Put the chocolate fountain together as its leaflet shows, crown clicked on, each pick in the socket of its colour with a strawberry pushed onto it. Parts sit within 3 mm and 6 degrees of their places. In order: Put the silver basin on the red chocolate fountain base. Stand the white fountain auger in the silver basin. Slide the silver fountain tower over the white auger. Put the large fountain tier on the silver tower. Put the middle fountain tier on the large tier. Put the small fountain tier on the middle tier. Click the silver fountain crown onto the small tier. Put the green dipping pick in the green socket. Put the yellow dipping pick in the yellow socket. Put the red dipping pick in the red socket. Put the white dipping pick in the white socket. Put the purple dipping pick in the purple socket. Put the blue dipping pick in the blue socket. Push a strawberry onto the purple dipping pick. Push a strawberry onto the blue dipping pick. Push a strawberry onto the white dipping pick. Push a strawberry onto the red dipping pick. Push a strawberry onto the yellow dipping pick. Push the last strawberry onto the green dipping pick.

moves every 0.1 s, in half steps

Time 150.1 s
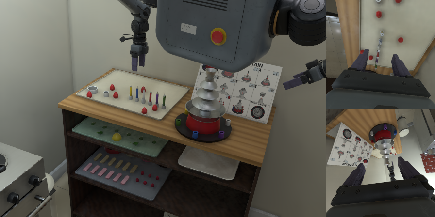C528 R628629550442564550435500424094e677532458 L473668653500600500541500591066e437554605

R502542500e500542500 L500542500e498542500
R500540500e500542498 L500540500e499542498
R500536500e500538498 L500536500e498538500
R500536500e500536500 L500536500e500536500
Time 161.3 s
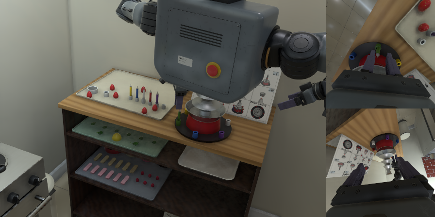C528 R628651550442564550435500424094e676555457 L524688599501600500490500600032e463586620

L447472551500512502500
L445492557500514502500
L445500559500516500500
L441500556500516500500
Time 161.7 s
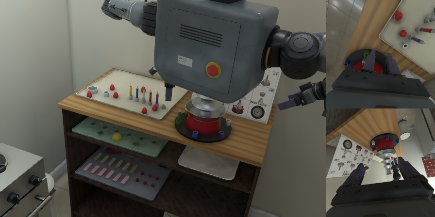C528 R628651550442564550435500424094e676555457 L512686611500600500502500600032e449581613

L437502555500514500500
L437508555500514500500
L437508555500516500500
L439504555502516500500
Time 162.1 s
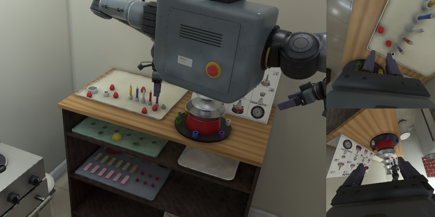C528 R628651550442564550435500424094e676555457 L498687623500600500513500599032e438579606

L441502558502514500500
L441502558500514500500
L442500560500514500500
L444500561500516500500
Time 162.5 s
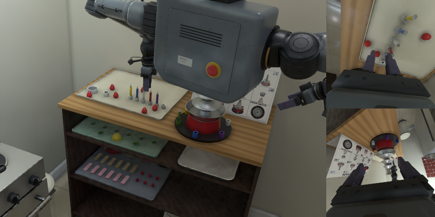C528 R628651550442564550435500424094e676555457 L485687636500600500524500597032e434578601

L445502559502516500500
L441502556502514500500
L437500555500514502500
L439504557500514502500
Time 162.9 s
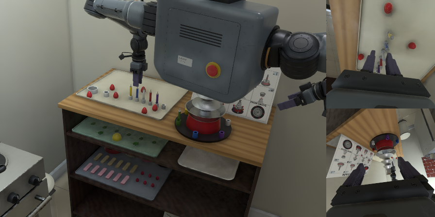C528 R628651550442564550435500424094e676555457 L472687649500600499535501594032e433578601

L446520553502514500500
L457538543502510500500e520504521
L476550523500506500500
L493548511
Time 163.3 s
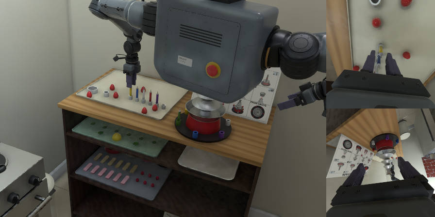C528 R628651550442564550435500424094e676555457 L465695657500600500541500591032e437580605

L499544498
L503530497
L502516499
hold
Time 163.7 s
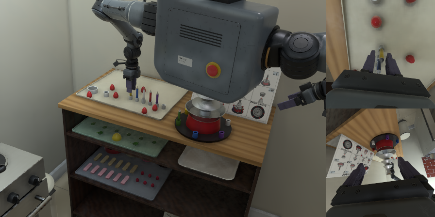C528 R628651550442564550435500424094e676555457 L465702656500600500541500591032e440582607

hold
hold
L500500502500500500468
L499502504
hold
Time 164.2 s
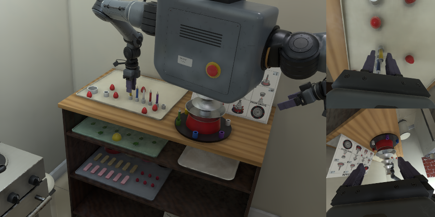C528 R628651550442564550435500424094e676555457 L464702657500600500541500591025e440582607

L498500500
hold
hold
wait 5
L498488501
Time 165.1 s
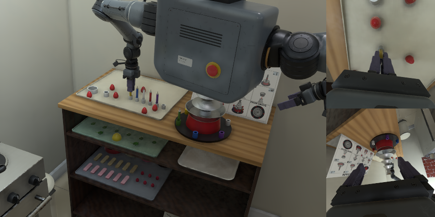C528 R628651550442564550435500424094e676555457 L464702657500600500541500591011e440582607

L498472501
L501456504
L504444509
L513432515500504500500
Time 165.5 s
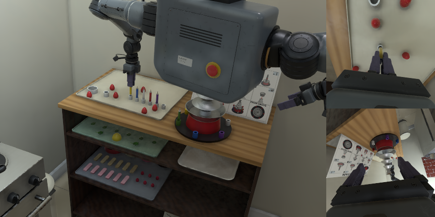C528 R628651550442564550435500424094e676555457 L464695657500600500541500591011e437579604

L524426520500506502500
L540432514500510502500
L559446502498514500500
L574468483498516500500
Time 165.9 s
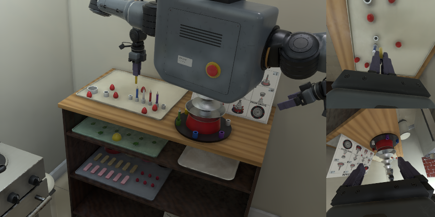C528 R628651550442564550435500424094e676555457 L473678660500600500548500588011e437577605

L581486470500518500500
L585498465500518500500e522494520
L587502465500518500500e533494526
L586500469500518500500e536496529
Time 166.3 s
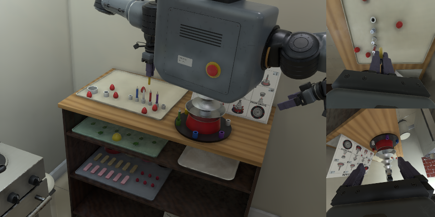C528 R628651550442564550435500424094e676555457 L491677653499600500560500580011e442576609

L582500468498516500500
L582502468498516500500
L583506464500516500500
L580510460500514498500
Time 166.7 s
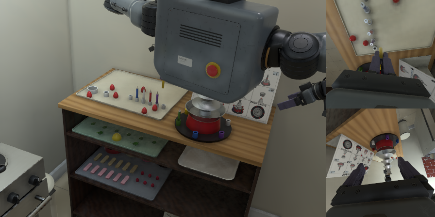C528 R628651550442564550435500424094e676555457 L510677646499600500569501572011e452576615

L573514454500514498500
L569518453500514500500
L570522455498512500500e556506524
Re500502498 L574522456498512500500e564506524
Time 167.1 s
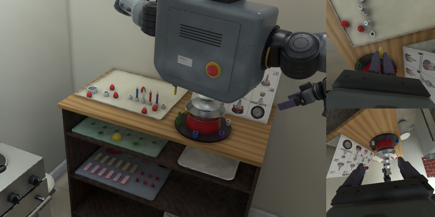C528 R628651550442564550435500424094e676555457 L525681636500600500576500565011e463578620

L570522457500512500500
L558528456500508500500
L544530463500504498500
L527530474
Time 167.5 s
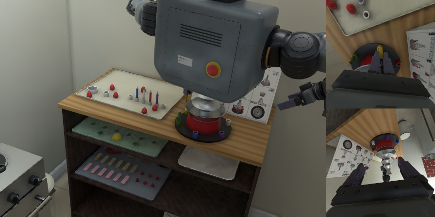C528 R628651550442564550435500424094e676555457 L539687627500600500580500560011e475582624

L513524481
L505514489
L501504496
hold
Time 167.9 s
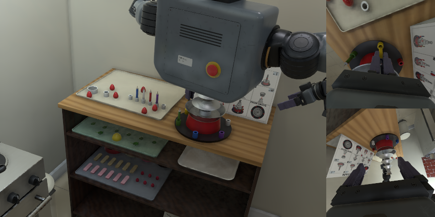C528 R628651550442564550435500424094e676555457 L540691624500600500580500560011e477584624

hold
L498502501
L496506501
L496512501
L498512501
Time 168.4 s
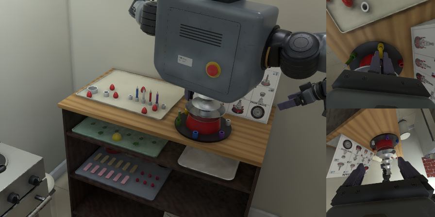C528 R628651550442564550435500424094e676555457 L540692624500600500580500560011e476585624

L498512500
L498510500
L500510500
L501508502
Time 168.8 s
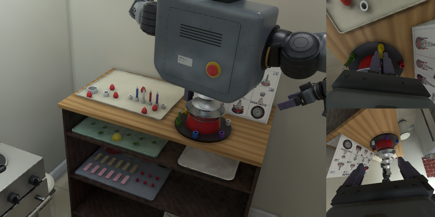C528 R628651550442564550435500424094e676555457 L540694624500600500580500560011e477586624

hold
hold
L498500501501500502500
hold
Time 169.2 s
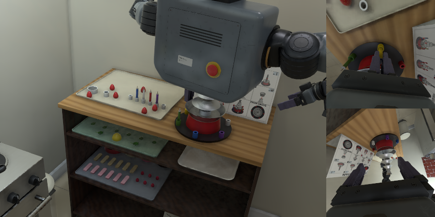C528 R628651550442564550435500424094e676555457 L540695624500600500580500560011e477586624

hold
L498510501
L498520500
L500522500
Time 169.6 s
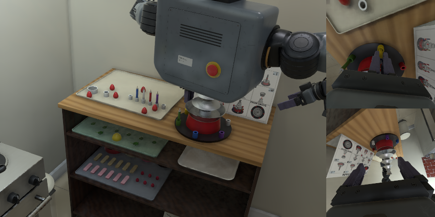C528 R628651550442564550435500424094e676555457 L540697624500600500580500560011e478587624

L500520500
L498516501
L498512500
L498510501
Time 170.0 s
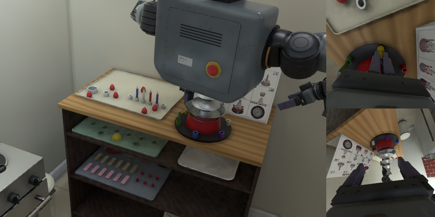C528 R628651550442564550435500424094e676555457 L540700624500600500580500560011e479589624

L498510501
hold
hold
L498506500500500500521
L498504500
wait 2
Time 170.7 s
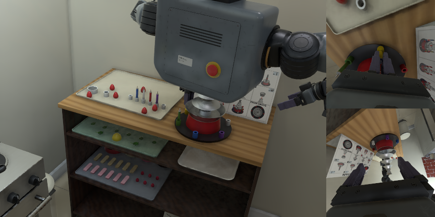C528 R628651550442564550435500424094e676555457 L540700624500600500580500560011e479589624

hold
hold
hold
L502486500e501486502
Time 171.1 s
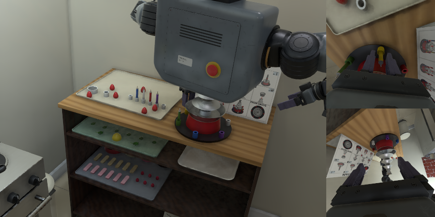C528 R628651550442564550435500424094e676555456 L539701624500600500580501560032e479589624

L500472500
L500460500
L494452501
L470454511500498500500
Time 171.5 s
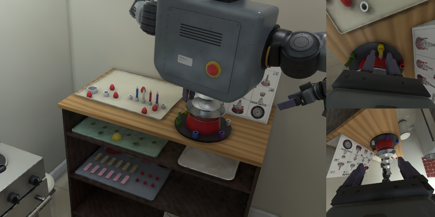C528 R628651550442564550435500424094e676555457 L539693624500600500580500560032e476585624

L445464522
L430480526500496500500
L425492527500494500500
L423500531500494500500
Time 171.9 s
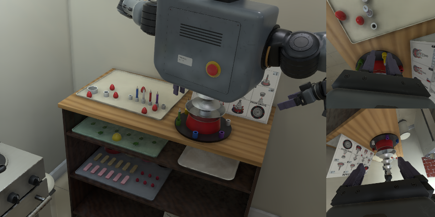C528 R628651550442564550435500424094e676555457 L525687630500600500578500562032e462581620

L422502535500496500500
L422502533500496500500
L423502531500494500500
L423500531500494500500
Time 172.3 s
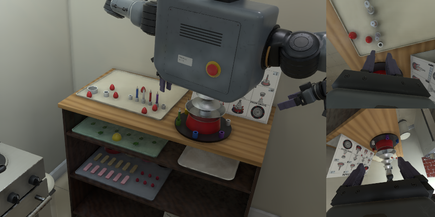C528 R628651550442564550435500424094e676555457 L508688637500600500576500565032e449580614

L425502531500496500500
L434520527502496500500
L445538524502496500500
L470548513e509506506
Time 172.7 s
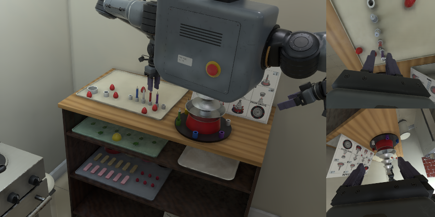C528 R628651550442564550435500424094e676555457 L493692643500600500574500568032e443580609

L492550506e521510515
L503542505
L500530502
L498514501
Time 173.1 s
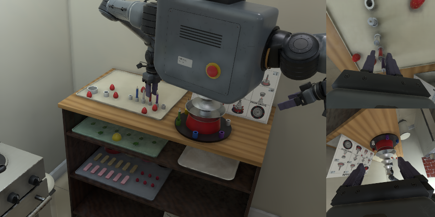C528 R628651550442564550435500424094e676556456 L492700644500600500574500568032e446582612

L500504500
hold
hold
L496500501500500500468
L493500502
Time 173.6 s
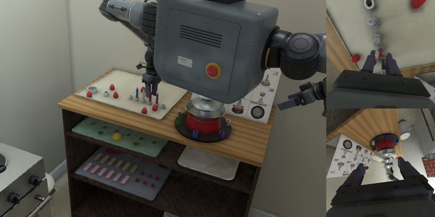C528 R628651550442564550435500424094e676556456 L492702644500600501574499568032e446582612

hold
hold
hold
hold
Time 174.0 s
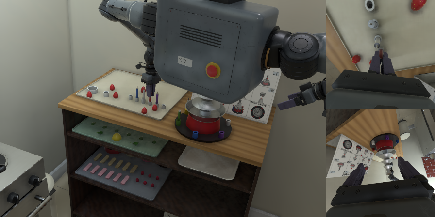C528 R628651550442564550435500424094e676556456 L491702644500600501574499568011e446582611

hold
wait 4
L500488500
L498474500498498501500
L500460502498500501500
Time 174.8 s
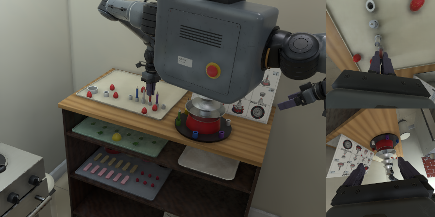C528 R628651550442564550435500424094e676556456 L491699644500600500573500568011e445582611

L503450505
L509436513500508500500
L520426519500514500500
L530428522498520501500
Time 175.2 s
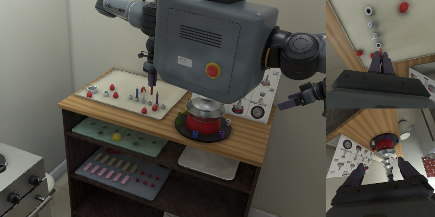C528 R628651550442564550435500424094e676556456 L493687646500600500576500565011e443578609

L540438520498524501500
L553464509500528500500
L561490494500530500500
L563500486500532500500e541492526
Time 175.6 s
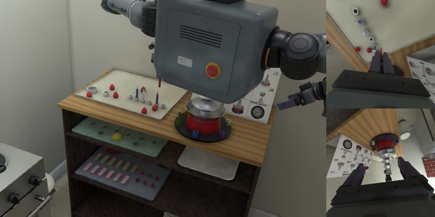C528 R628651550442564550435500424094e676556456 L504677649499600499589501546011e449576614

L562500488500532500500
L564498489500530500500
L567498487500530500500
L569498488500532498500
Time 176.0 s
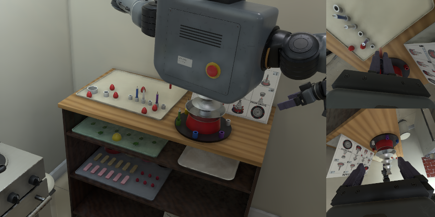C528 R628651550442564550435500424094e676556456 L519676646499600500597501524011e459575619

L568498490499532498500
L567500487498530500500
L569500488500530500500
L569504486500532500500
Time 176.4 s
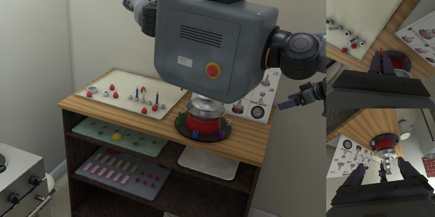C528 R628651550442564550435500424094e676556456 L534676643499600499600501500011e471575624

L568506483500532500500e564498516
L571506480500532498500e565496514
L576506477500530498500
L576514473500528500500
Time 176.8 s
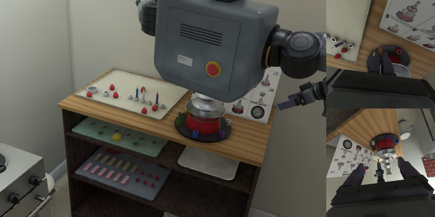C528 R628651550442564550435500424094e676555457 L549678639500600499597500476011e486575626

L577520471500524500500
L572528468500518500500
L564534466500512498500
L551536469500508498500
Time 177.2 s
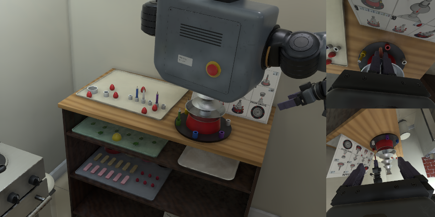C528 R628651550442564550435500424094e676555457 L564683633499600499593500463011e501580626

L539534476500506500500
L523532483
L511528490
L501516494
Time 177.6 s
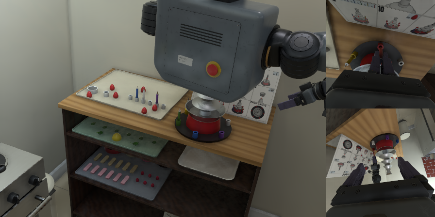C528 R628651550442564550435500424094e676555457 L571691628499600499592500460011e508584625

hold
hold
hold
L500502502
L498504501
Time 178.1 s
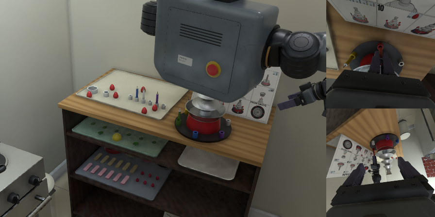C528 R628651550442564550435500424094e676555457 L571691628500600499592500460011e508585625

L498506501
L498508501
L498508501
L500506500
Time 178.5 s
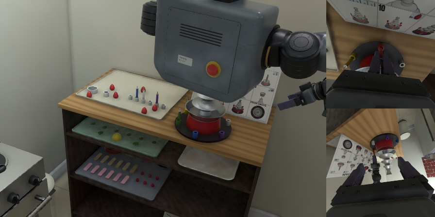C528 R628651550442564550435500424094e676555457 L570693628499600499592500460011e508585625

L500506500
L500506500
hold
hold
hold
